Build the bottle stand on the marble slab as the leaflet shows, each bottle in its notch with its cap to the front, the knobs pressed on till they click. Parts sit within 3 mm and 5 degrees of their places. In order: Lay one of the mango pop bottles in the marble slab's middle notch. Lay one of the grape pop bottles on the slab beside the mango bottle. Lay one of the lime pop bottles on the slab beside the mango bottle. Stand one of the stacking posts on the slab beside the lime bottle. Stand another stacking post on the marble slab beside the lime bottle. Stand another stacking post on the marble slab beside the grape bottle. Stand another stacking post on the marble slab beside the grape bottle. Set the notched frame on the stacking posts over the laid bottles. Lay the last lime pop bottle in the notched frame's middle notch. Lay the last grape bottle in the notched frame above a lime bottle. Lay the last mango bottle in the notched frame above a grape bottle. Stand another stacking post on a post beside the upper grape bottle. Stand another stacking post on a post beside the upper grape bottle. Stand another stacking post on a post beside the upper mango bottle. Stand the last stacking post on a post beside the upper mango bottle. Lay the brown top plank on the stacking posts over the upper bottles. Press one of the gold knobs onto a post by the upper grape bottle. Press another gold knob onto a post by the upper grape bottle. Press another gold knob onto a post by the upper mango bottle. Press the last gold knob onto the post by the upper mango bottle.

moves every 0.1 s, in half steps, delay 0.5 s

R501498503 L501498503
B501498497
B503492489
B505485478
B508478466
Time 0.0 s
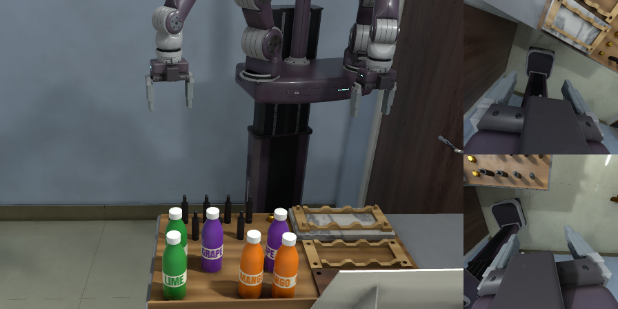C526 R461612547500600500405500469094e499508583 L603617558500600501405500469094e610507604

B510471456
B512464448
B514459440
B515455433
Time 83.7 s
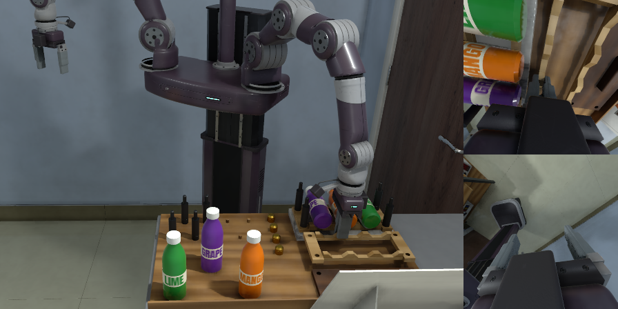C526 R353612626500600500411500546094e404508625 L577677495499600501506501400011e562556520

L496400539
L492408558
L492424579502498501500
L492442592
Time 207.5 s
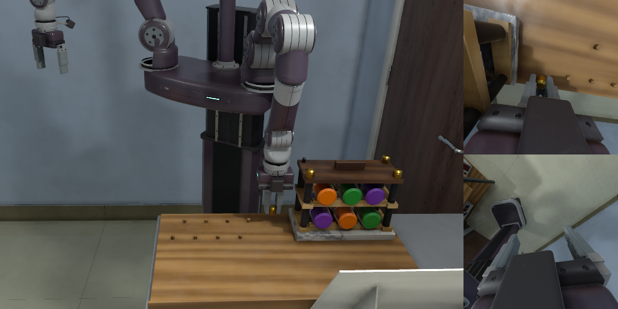C526 R353612626500600500411500546094e404508625 L534679524500600501400500494021e536552511

L511420504
Re498500499 L515438505e506442540
Re498500499 L518448503e511450520
L520454502
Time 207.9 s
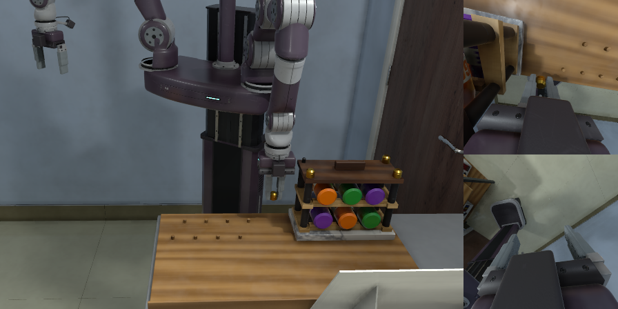C526 R353612626500600500411500546094e404508625 L534665524500600500400500494021e535537518

L526462504
L529464507
L531464508
L534464506
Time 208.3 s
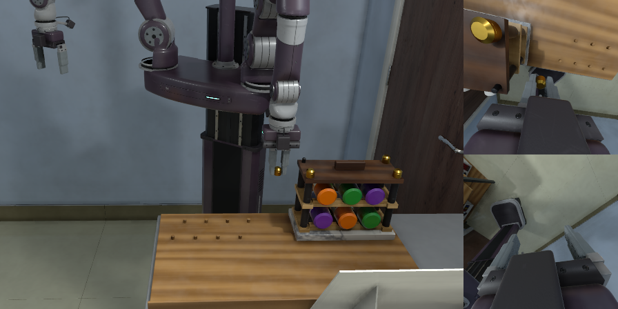C526 R353612626500600500411500546094e404508625 L536648524500600500400500494021e535519530

L544464505
L549470505
L539492504e514498517
L525512501e512512495
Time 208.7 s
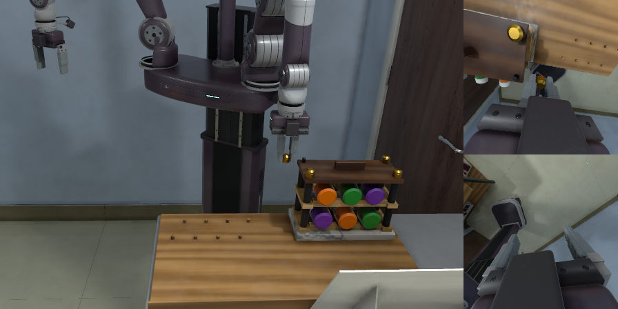C526 R353612626500600500411500546094e404508625 L541637525500600501400500494021e538511538

Re502500501 L513524500e510520487
L505526497e508520481
Re500500500 L501516498e503512490
hold
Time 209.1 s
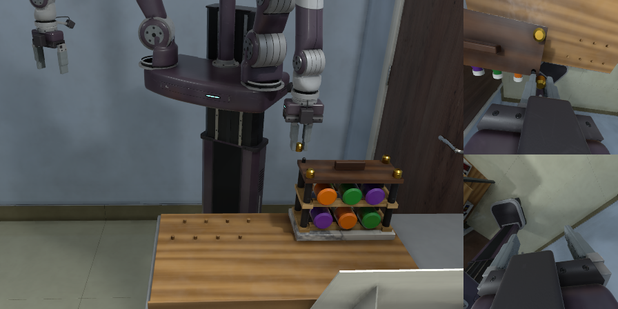C526 R353612626500600500411500546094e404508625 L549631526499600501400499494021e541506547

hold
hold
hold
hold
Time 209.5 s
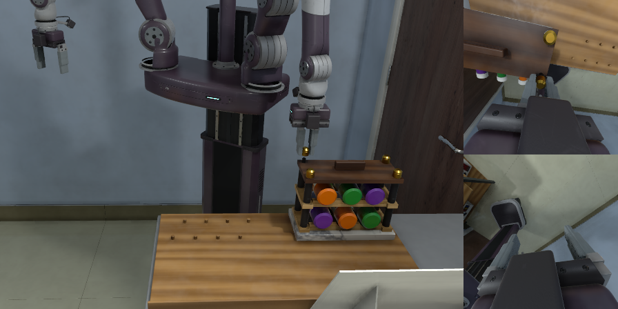C526 R353612626500600500411500546094e404508625 L553634526500600501400500494021e544510544

L499500502
hold
L500504500
L502508501
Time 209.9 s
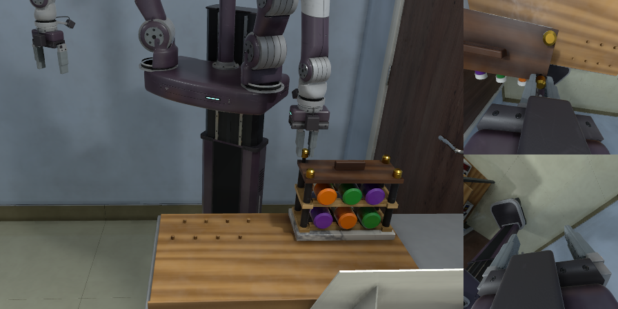C526 R353612626500600500411500546094e404508625 L553635526500600501400500494021e544510544

L502508501
L502508501
L500508500
L500508500
L500508500
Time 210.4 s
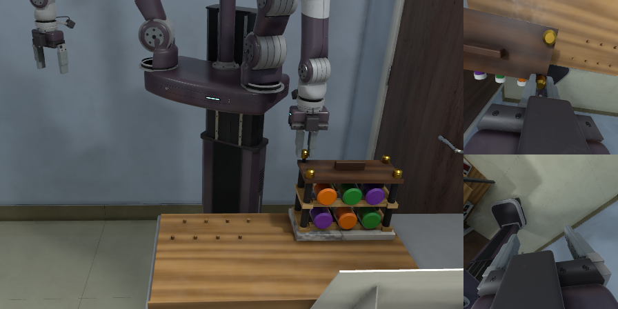C526 R353612626500600500411500546094e404508625 L553636526500600501400500494021e544511544

L502508501
L502508501
L500508500500500500514
L500506500500500500511
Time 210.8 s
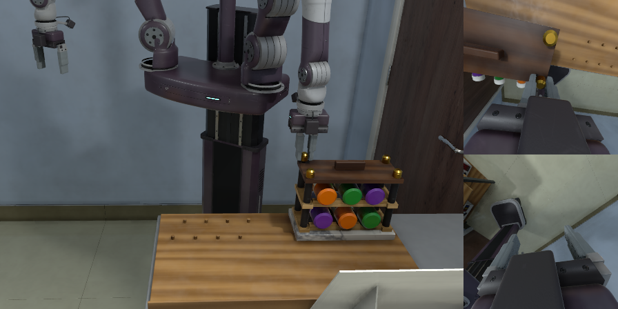C526 R353612626500600500411500546094e404508625 L553638526500600501400500494021e545512542

hold
hold
hold
hold
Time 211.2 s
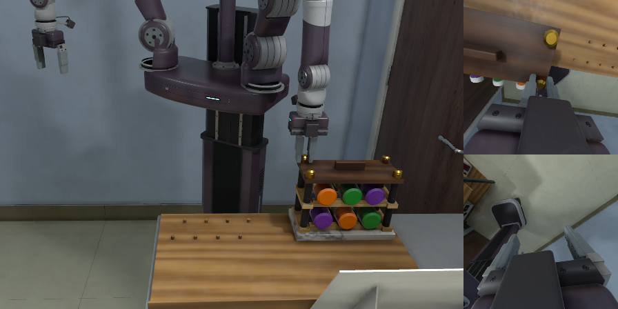C526 R353612626500600500411500546094e404508625 L553639526500600501400500494022e546513540

L501480503
L501460503
L498442506
L493430517502500501540
L482438538502500501540
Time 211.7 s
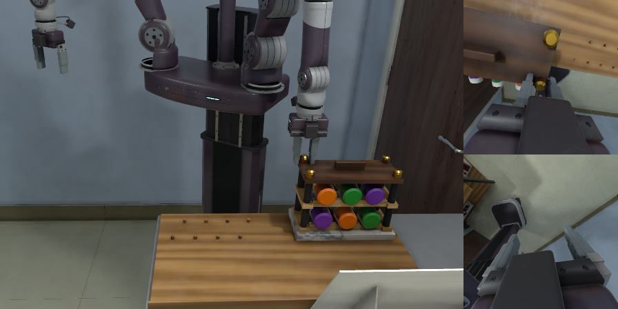C526 R353612626500600500411500546094e404508625 L553640526500600501400500494032e546514540

L471456558502500501540
L470468564500500500522
L471478560
L480486544502500501500
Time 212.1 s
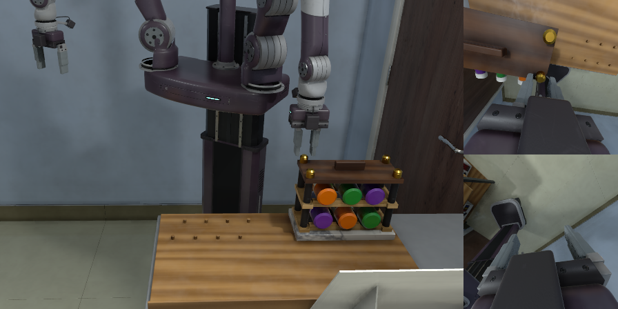C526 R353612626500600500411500546094e404508625 L553632527500600501400500494032e543508547

L487490529
hold
L499500502
hold
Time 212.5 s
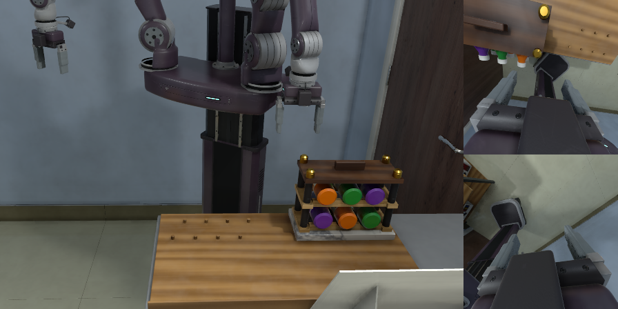C526 R353612626500600500411500546094e404508625 L548621537500600501400500494094e534501565

hold
L502500501
hold
hold
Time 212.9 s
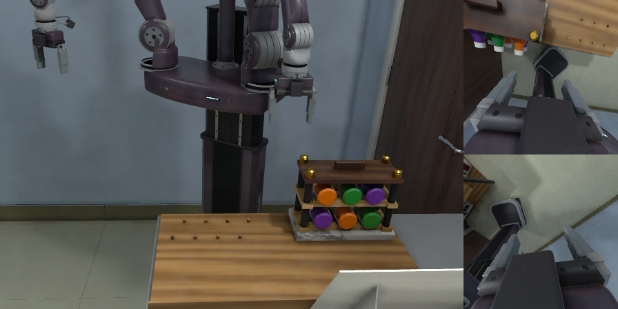C526 R352612627500600500411500546094e404508625 L544619544500600501400500494094e529501575

hold
hold
hold
hold
